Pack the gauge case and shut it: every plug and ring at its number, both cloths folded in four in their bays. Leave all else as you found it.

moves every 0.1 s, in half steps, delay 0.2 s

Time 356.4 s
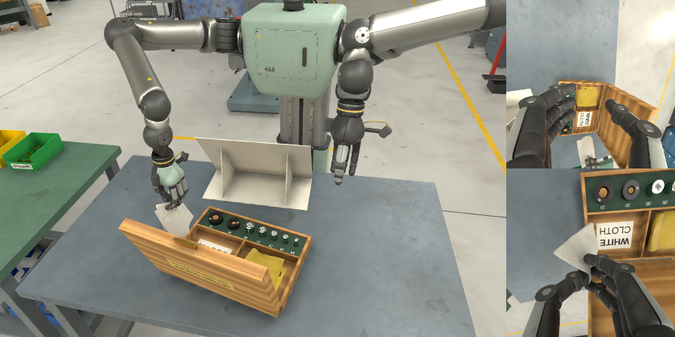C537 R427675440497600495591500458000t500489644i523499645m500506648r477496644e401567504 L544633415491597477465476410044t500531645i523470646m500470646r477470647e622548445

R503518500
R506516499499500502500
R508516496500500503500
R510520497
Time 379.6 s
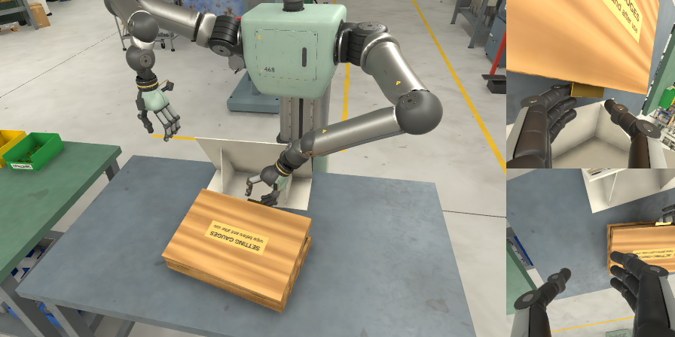C537 R417635481500600501591500458060t500461645i523538647m500538647r477538646e390552548 L489696467442581509420442513042t500530645i523472646m500471647r477471647e587598424

L505518506e510528507
L503516502
L503512502
hold
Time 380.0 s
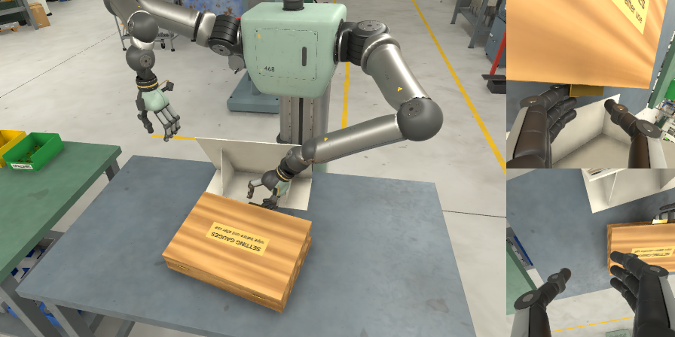C537 R417635481500600501591500458060t500461645i523538647m500538647r477538646e390552548 L490701468443581513421441518042t500530645i523471647m500471647r477471647e589604426

hold
L502498501
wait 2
L502502504
L502508504
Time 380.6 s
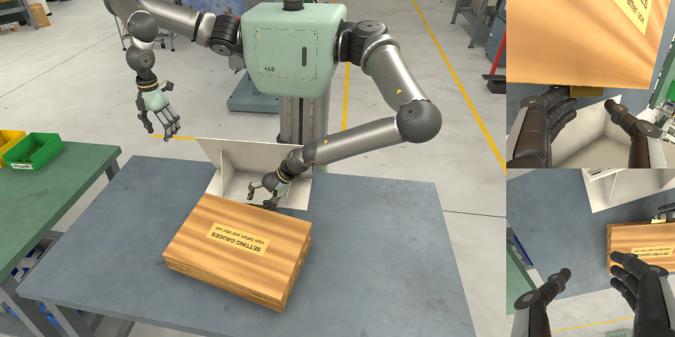C537 R417635481500600501591500458060t500461645i523538647m500538647r477538646e390552548 L490702468443581513421441518042t500530645i523471647m500471647r477471647e589605426

L502510504i500503499
L502508504
L503508502
L503508502
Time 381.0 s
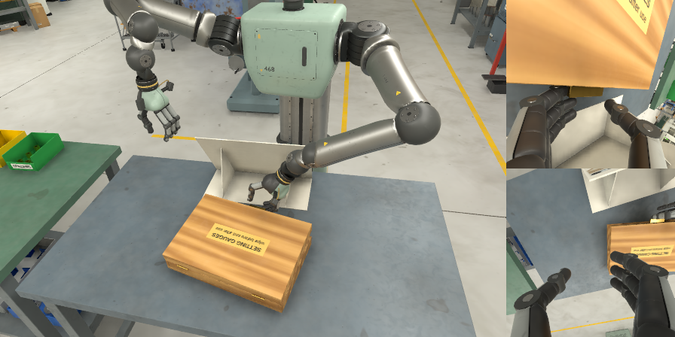C537 R417635481500600501591500458060t500461645i523538647m500538647r477538646e390552548 L490705469443581513421442518042t500530645i523470647m500471647r477471647e589607426

L502508504
L502508504
L502508501
L502508501i500504500
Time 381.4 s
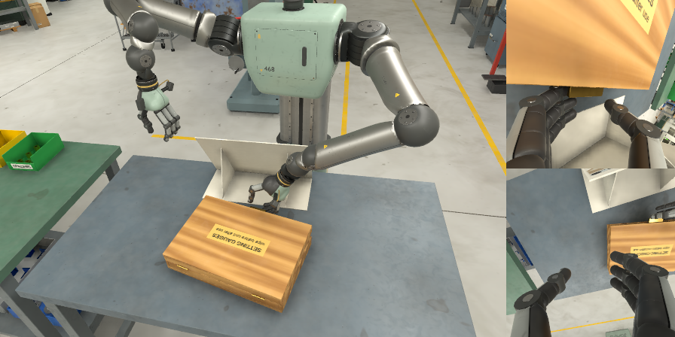C537 R417635481500600501591500458060t500461645i523538647m500538647r477538646e390552548 L490707469443581513421442518042t500530645i523470646m500471647r477471647e588608427

L502508504
L502508504
L502508501i500505499
L502508501
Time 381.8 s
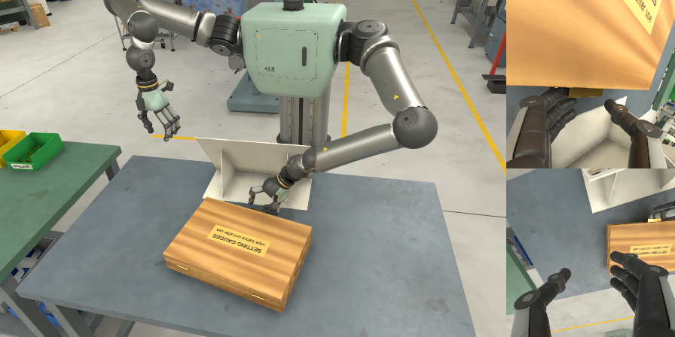C537 R417635481500600501591500458060t500461645i523538647m500538647r477538646e390552548 L490709469443581513421442518042t500530645i523470647m500471647r477471647e588610427

L502506501
L502504501i500505499
L503504502
L503504502i500505499
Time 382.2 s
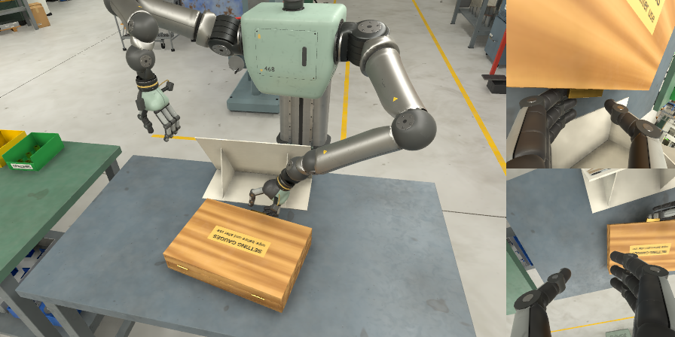C537 R417635481500600501591500458060t500461645i523538647m500538647r477538646e390552548 L490711469443581513421441518042t500530645i523470647m500471647r477471647e588611427

L503504500
L502504501i500505499
L502504501
L502502501
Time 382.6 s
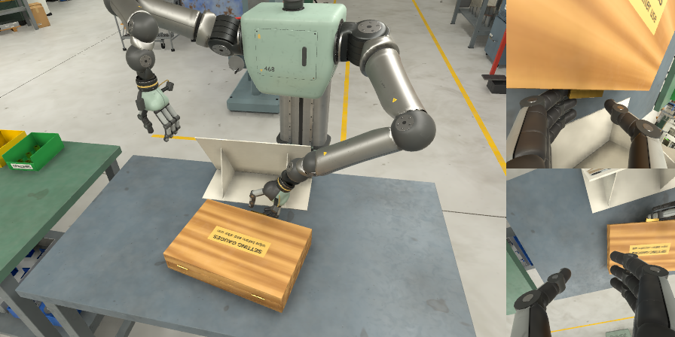C537 R417635481500600501591500458060t500461645i523538647m500538647r477538646e390552548 L490713469443581513421441518042t500530645i523471646m500471647r477471647e588612428

L503504502
L503506502
L503506502i500501500e506512505
L502504501i500497501e513518507
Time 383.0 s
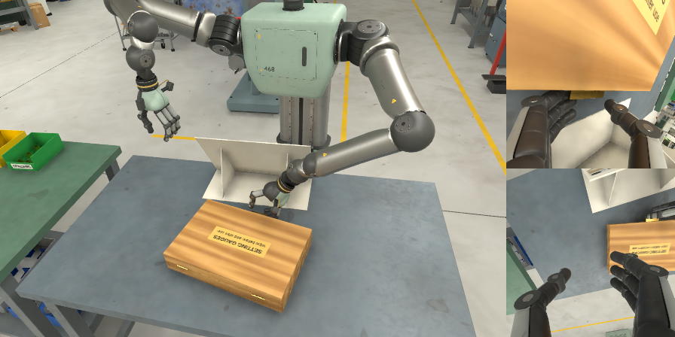C537 R417635481500600501591500458060t500461645i523538647m500538647r477538646e390552548 L490714469443581513421441518042t500530645i523474646m500471647r477471647e588613428

L502502501i500496501e511514505
hold
L504500501
hold
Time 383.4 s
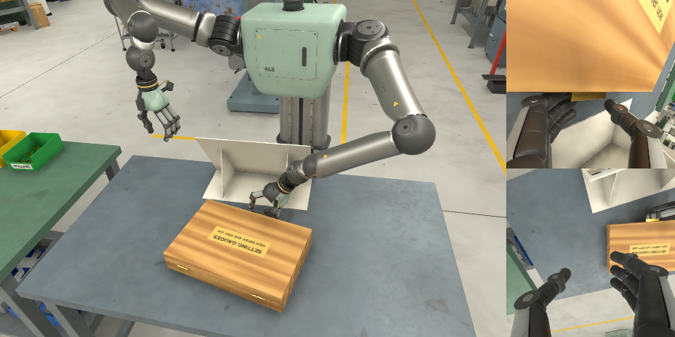C537 R417635481500600501591500458060t500461645i523538647m500538647r477538646e390552548 L490715469443581513421442518042t500530645i523472647m500471647r477471647e589616429

hold
L509498501
L517498500
L526498499
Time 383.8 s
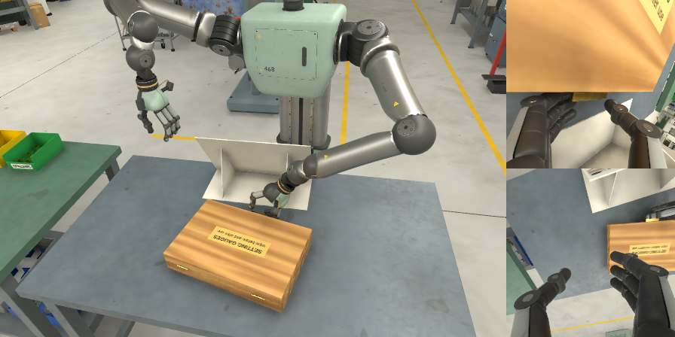C537 R417635481500600501591500458060t500461645i523538647m500538647r477538646e390552548 L490715469443581513421442518042t500530645i523472647m500471647r477471647e590616429

L531496498
L534492500
L534484500
L536470494
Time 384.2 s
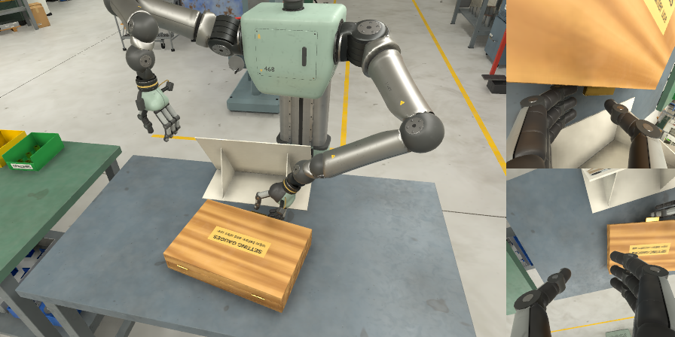C537 R417635481500600501591500458060t500461645i523538647m500538647r477538646e390552548 L497714469443581513421442518042t500530645i523471647m500471647r477471647e596615430

L536458491t500502500i500498500m500499500r500498500
L529458491500500497500t500503500i500497500m500497500r500497500
L523462489499500494500t500501500i500499500m500499500r500499500
L523454485497500490500t500504500i500496500m500496500r500496500
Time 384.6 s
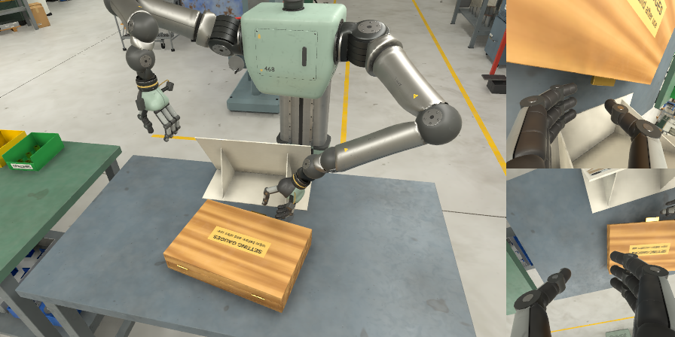C537 R417635481500600501591500458060t500461645i523538647m500538647r477538646e390552548 L503708467443581513421442518043t500531645i523471647m500471647r477470647e603610430

L528444481497500488500t500502500i500498500m500499500r500499500e507440490
L528442481497500488500t500505500i500495500m500495500r500496500e504434491
L532440479498500486500t500501500i500499500m500499500r500499500
L536438474498500486500t500504500i500496500m500496500r500496500
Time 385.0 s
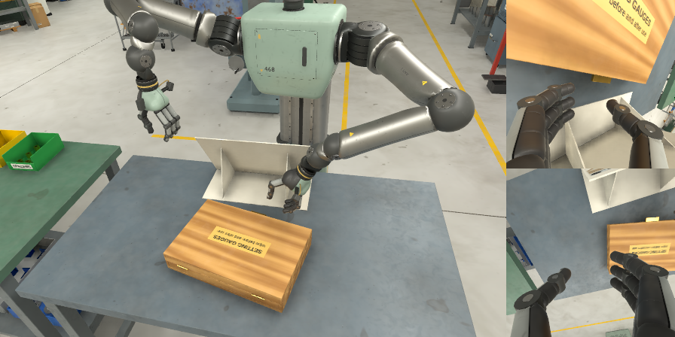C537 R417635481500600501591500458060t500461645i523538647m500538647r477538646e390552548 L508697464449585511417448519048t500534645i523468647m500468647r477468647e607600429

L539438466498500486500t500502500i500499500m500499500r500498500
L540434458498500486500t500505500i500496500m500495500r500495500
L543432454498500486500t500501500i500499500m500499500r500499500
L546430454498500486500t500504500i500496500m500496500r500496500
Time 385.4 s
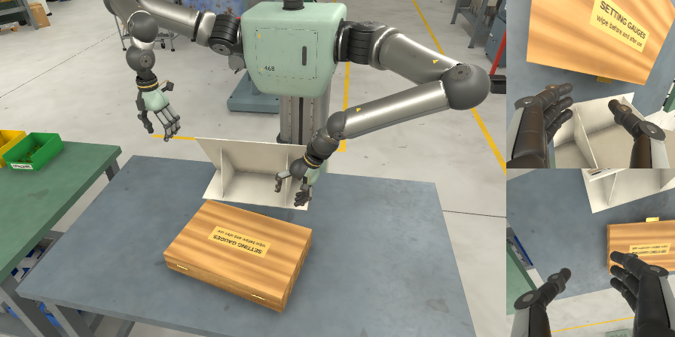C537 R417635481500600501591500458060t500461645i523538647m500538647r477538646e390551548 L516684457458590509412457520054t500537645i523465647m500465647r477465647e611586429

L546432454498502486500t500502500i500498500m500499500r500499500
L544434453498502486500t500505500i500495500m500495500r500495500e522446521
L542434452498500486500t500502500i500499500m500499500r500499500e519448521
L542434452498500486500t500504500i500496500m500496500r500496500
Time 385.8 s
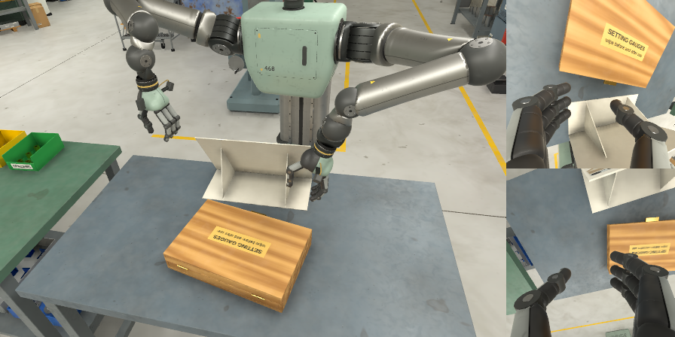C537 R417635481500600501591500458060t500461645i523538647m500538647r477538646e390551548 L526669446467594508408466521060t500540645i523462647m500462647r477462647e618574433

L541434450496500485500t500502500i500499500m500498500r500499500
L541432450496500485500t500505500i500495500m500495500r500495500
L540434455497500488500t500502500i500499500m500499500r500499500
L538440461498500489500t500504500i500496500m500496500r500496500
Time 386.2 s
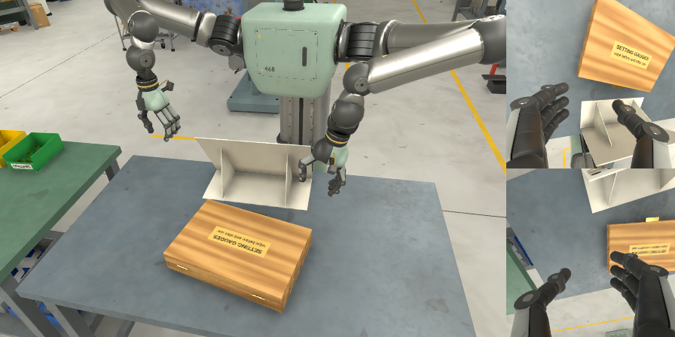C537 R417635481500600501591500458060t500461645i523538647m500538647r477538646e390552548 L537653434478597505405477521068t500543645i523458647m500458647r477458647e624562440

L533446465498500489500t500502500i500498500m500498500r500498500
L526460474497500490500t500505500i500495500m500495500r500495500e493472507
L517474483497500493500t500507500i500493500m500493500r500493500
L509486491t500510500i500490500m500490500r500490500
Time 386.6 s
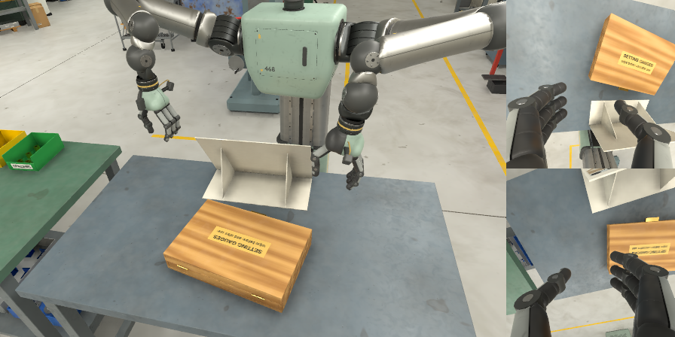C537 R417635481500600501591500458060t500461645i523538647m500538647r477538646e390552548 L543643427484599503404484521073t500546645i523455647m500455647r477455647e625558442

Lt500511500i500489500m500489500r500489500
Lt500513500i500489500m500489500r500489500
Lt500512500i500489500m500489500r500489500
Lt500512500i500489500m500489500r500489500
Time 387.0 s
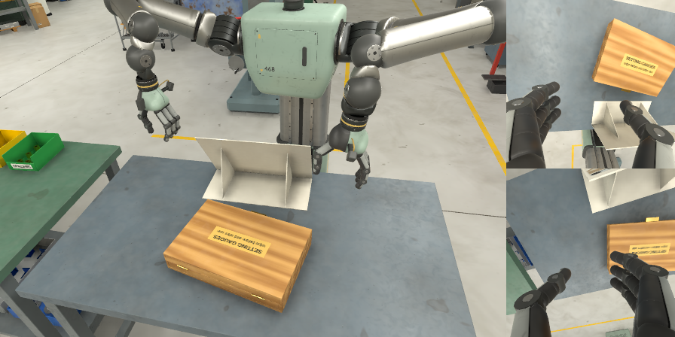C537 R417635481500600501591500458060t500461645i523538647m500538647r477538646e390552548 L545641425486599503403486522099t500558645i523442647m500442647r477442647e625556443

Lt500512500i500489500m500489500r500491500
L500500503t500510500i500491500m500492500r500492500
L499500504r500495500
Lm500498500
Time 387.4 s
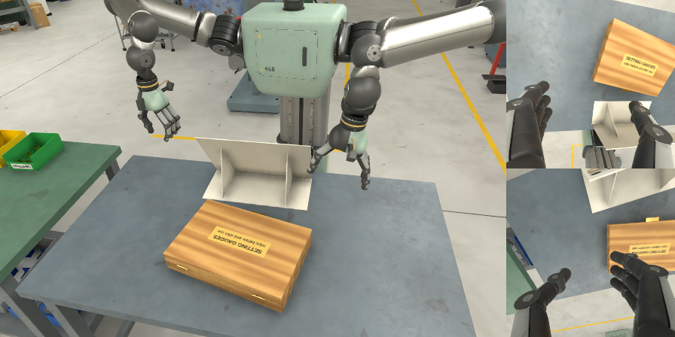C537 R417635481500600501591500458060t500461645i523538647m500538647r477538646e390552548 L545641425486599503403486522125t500571645i523429647m500429647r477430647e625556443

hold
hold
hold
hold
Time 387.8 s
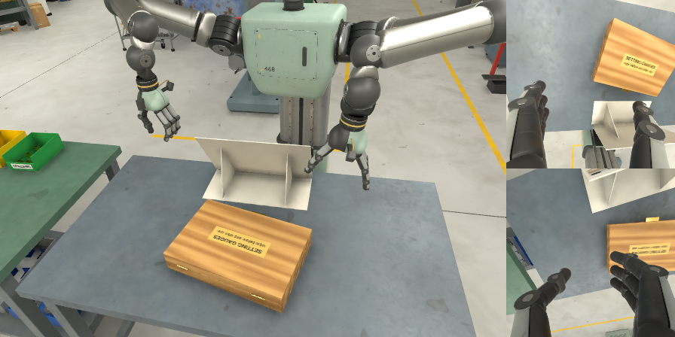C537 R417635481500600501591500458060t500461645i523538647m500538647r477538646e390552548 L545641425486599503403486522126t500576645i523426647m500426647r477426647e625556443

hold
hold
hold
hold
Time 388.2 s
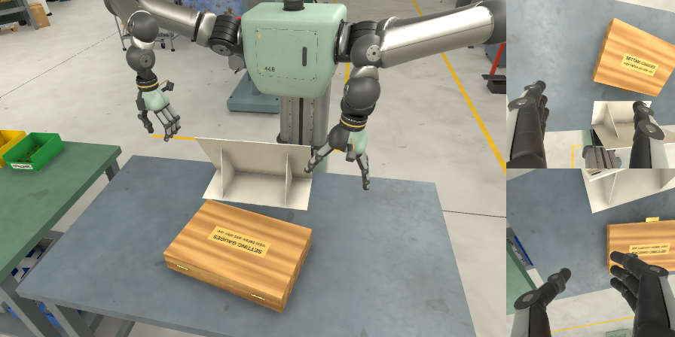C537 R417635481500600501591500458060t500461645i523538647m500538647r477538646e390552548 L545641425486599503403486522126t500576645i523426647m500426647r477426647e625556443

hold
hold
hold
hold
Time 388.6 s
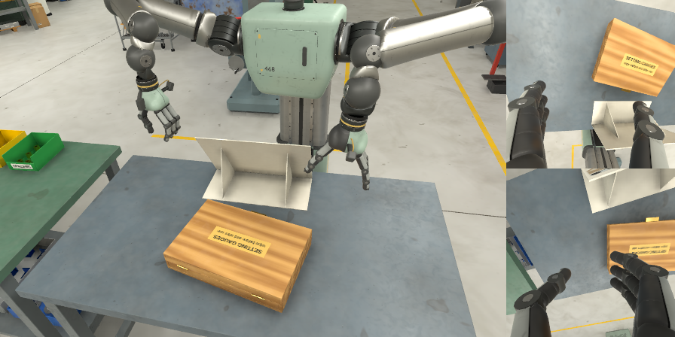C537 R417635481500600501591500458060t500461645i523538647m500538647r477538646e390552548 L545641425486599503403486522126t500576645i523426647m500426647r477426647e625556443

done
